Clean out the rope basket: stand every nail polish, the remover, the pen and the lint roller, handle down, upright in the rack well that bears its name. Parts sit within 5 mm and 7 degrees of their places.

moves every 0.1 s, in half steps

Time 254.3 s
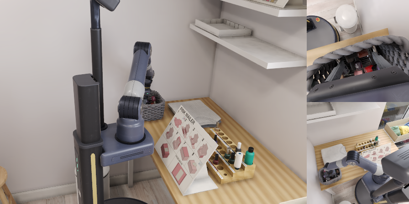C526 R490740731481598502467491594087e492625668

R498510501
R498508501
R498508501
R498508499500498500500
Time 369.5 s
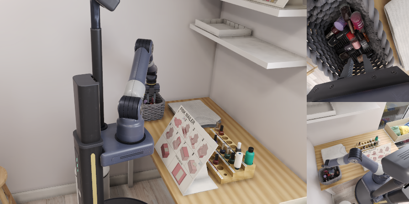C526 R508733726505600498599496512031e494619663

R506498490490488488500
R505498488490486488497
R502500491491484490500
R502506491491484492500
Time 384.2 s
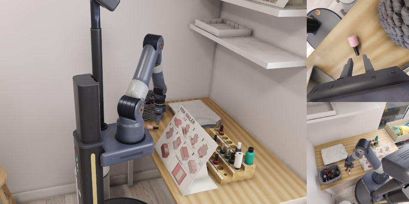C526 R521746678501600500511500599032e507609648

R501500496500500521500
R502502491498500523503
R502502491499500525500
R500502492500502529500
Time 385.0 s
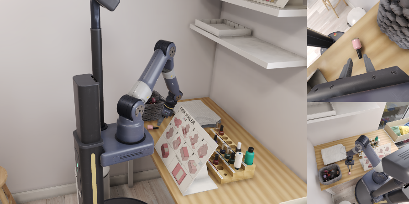C526 R521747676457590501511504599035e522616648

R501498504510500535500
R501498504510500535500
R503500503510502535497
R502502501508502535500
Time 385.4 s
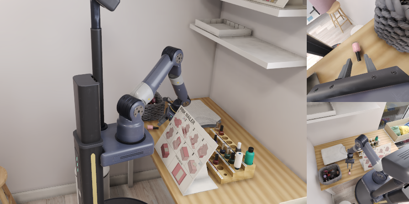C526 R521747677435576508511500599036e533624647

R501502498506500536500
R501502498504500534500
R501504498502500530500
R501502498503500524500
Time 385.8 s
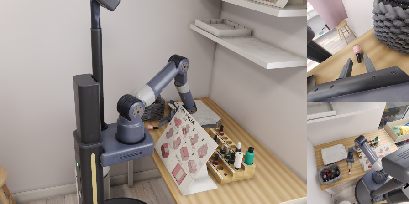C526 R522748677419558509511500599036e542636648

R501500498502500516500
R499500498502500508500
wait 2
R499498498500500500500
hold
R499500498
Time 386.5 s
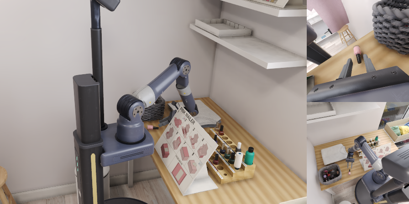C526 R522748677416553510511500599036e544640648

R497502497
R495504497500500500503
R493506498
R492508500500500500495
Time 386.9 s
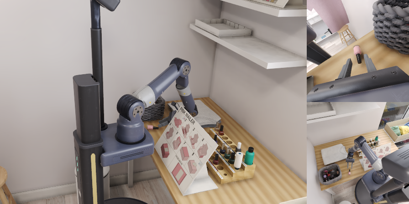C526 R521749677416553510511500599039e544641649

R492508500
R493508498
R493508498
R491508498
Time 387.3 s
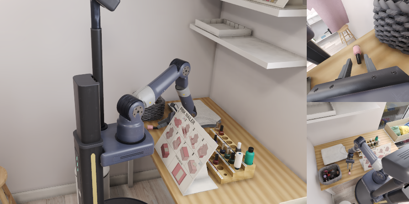C526 R520751678416553510511500599039e544642650

R491508498
R493506498499500498495
R493506498
R491508498
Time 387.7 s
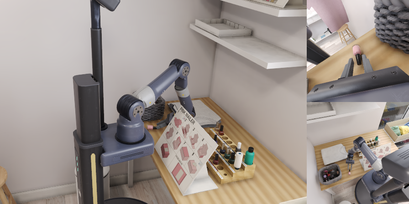C526 R518753678416554509511500599028e544643650

R491508498
R491508498
R491508498
R492506500
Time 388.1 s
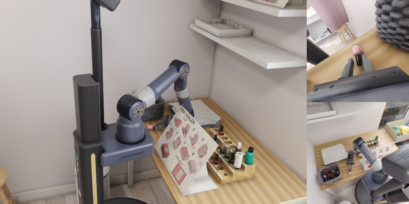C526 R516755678416554509511500599028e544645652

R494506500
R493506498
R493504498
hold
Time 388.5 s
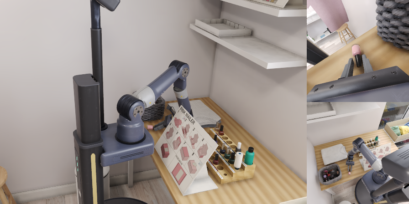C526 R515757678416554509511500599028e543645652

R498500499
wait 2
R499498498500500500495
hold
R499498498500500500495
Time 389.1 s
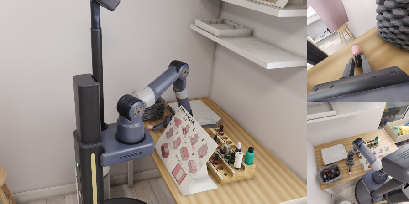C526 R515757678416554509511500599023e543646653

R499498498502500499495
hold
R499500498500500500495
hold
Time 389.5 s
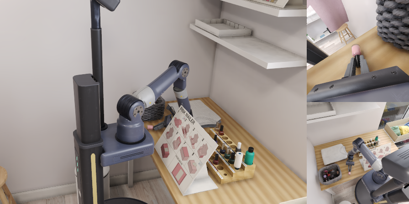C526 R515757678416554510511500599015e543646652

R499498498500500500495
hold
R499498498500500500495
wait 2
R499496498
R499492498
R499486498
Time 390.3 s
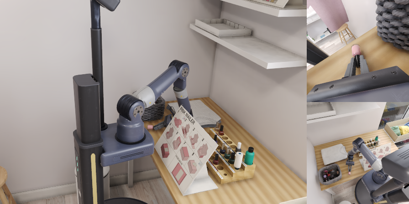C526 R515756678416554509511500599015e543645652

R499476498
R498460499
R499444498
R512432497495502497500
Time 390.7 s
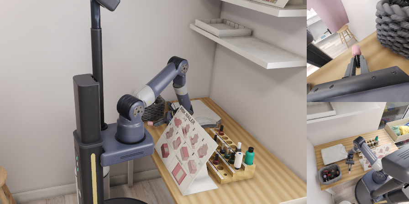C526 R515748678416554510511500599015e541638650

R527430494490504494500
R547430491482504488500
R563434488475506484500
R568434485472510483500
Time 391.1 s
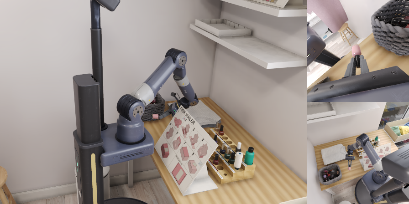C526 R525733677421562505516512598015e537625643

R567436479472512481500
R562438478474514480500
R560438477475516478500
R555442474476516480500
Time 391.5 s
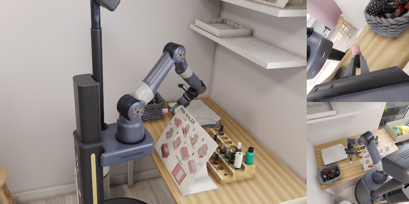C526 R538721673430572500527526593015e533615636

R551444473476516480500
R548450472478516481500
R545456468478518481500
R543462467478520481500
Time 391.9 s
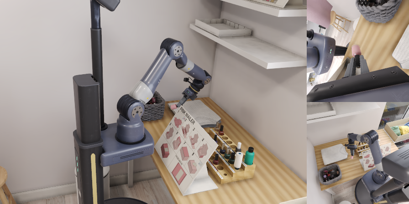C526 R550708666443582494546538581015e530609630

R540468466478522481500
R538474464476522482500
R537480462476522482500
R537486460478522481500
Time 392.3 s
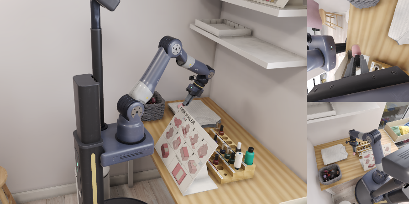C526 R559703659454588488564543564015e527605625

R536490459478524481500
R534496459476524482500
R532504460478524481500
R530510460479524483500
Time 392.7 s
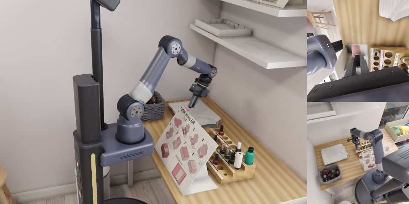C526 R567702650463591480580542543015e527604623

R530514458479524483500
R527520457479522483500
R525528456479524483500
R525532456479524483500
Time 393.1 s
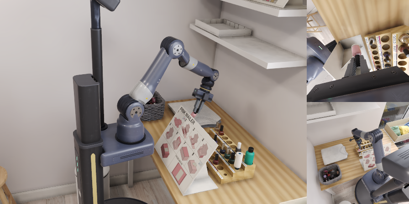C526 R573707641470591471591536521015e530606622

R526532453478522481500
R524532452478522481500
R523534450480524481500
R525534449479522479500
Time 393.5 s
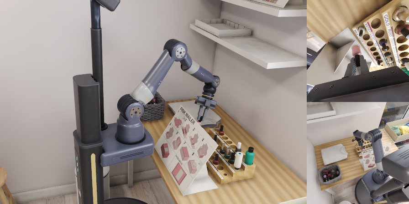C526 R579714630476589462597525499015e534609622

R523532450479522479500
R522532452481520478500
R520534455484518480500
R517534464487514483500
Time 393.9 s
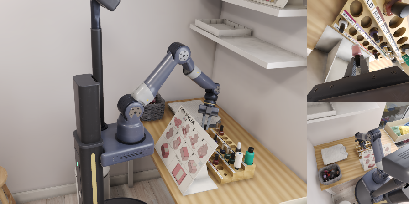C526 R584722620484586452598508481015e539613622

R511534472492510488500
R505538482495506491500
R502540491496504495500
R499536498
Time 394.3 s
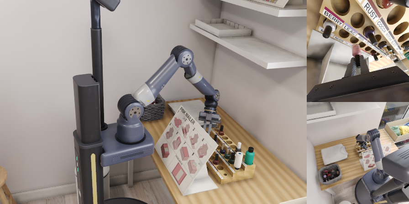C526 R586731616487585449597500475015e543617623

R500532500
R499522498
R499514498
hold
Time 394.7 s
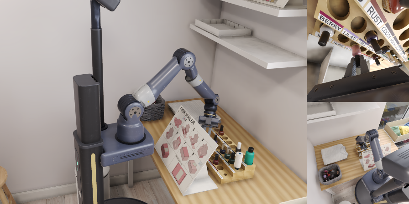C526 R586736616487585449597500475015e546620624

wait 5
R498500499
hold
hold
R498498501
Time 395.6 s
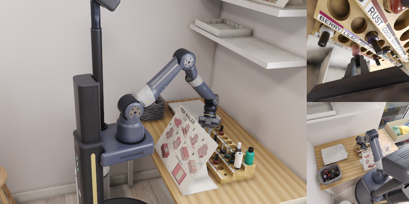C526 R586737616487585449597500475015e546621624

hold
R499498498500498500500
R499498498500496500500
R499500498500492500500
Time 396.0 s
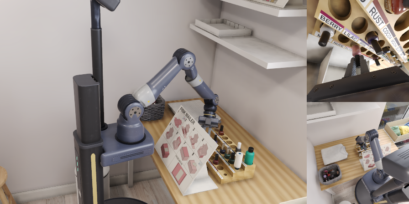C526 R586737616488585448597500477015e546620624

R500502500500488500500
R498504501502486499500
R498504499500486500500
R499506498500490500500
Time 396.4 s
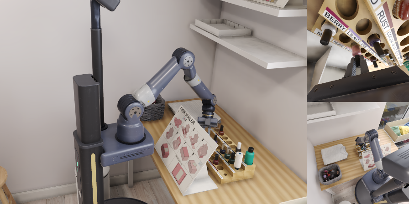C526 R586738616493585447599500487015e545620625

R500508500500494500500
R499508498
R499510498
R499510498
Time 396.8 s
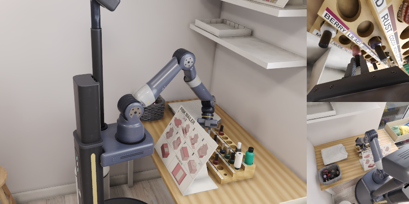C526 R586740616494585447599500489015e546621625

R498510499
R498510499
R498510501
R500508500
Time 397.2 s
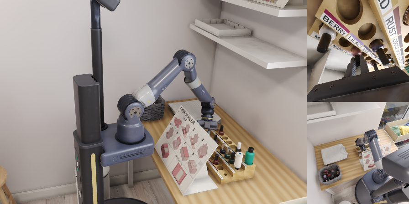C526 R586743616494585447599500489015e547623626

R499508498
R498510499
R498510499
R499498498
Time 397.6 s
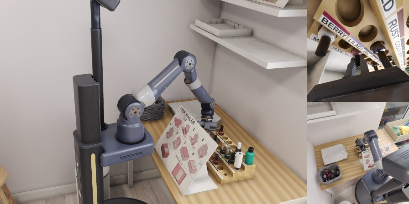C526 R586744616494585447599500489015e548624627

R499498498
hold
hold
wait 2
R498498499500500500514
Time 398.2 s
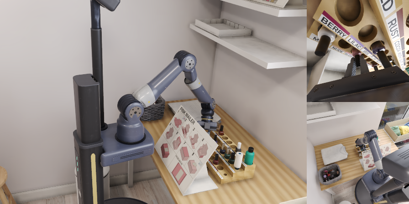C526 R586744616494585447599500489016e547624626

R498498499500500500506
hold
R500498500
R500494500
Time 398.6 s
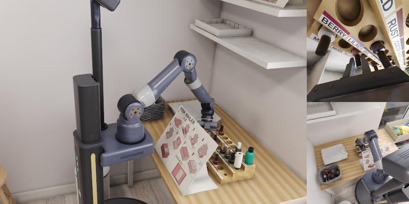C526 R586744616494585447599500489021e547624626

R499484502
R499476504
R500466506
R500456508
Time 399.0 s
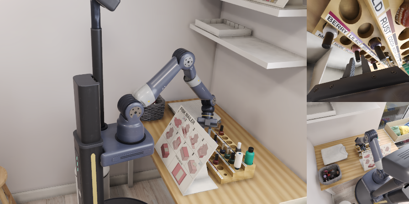C526 R586739617494585447599500489021e545621626

R500448508
R500446506
R499454504
R499468502
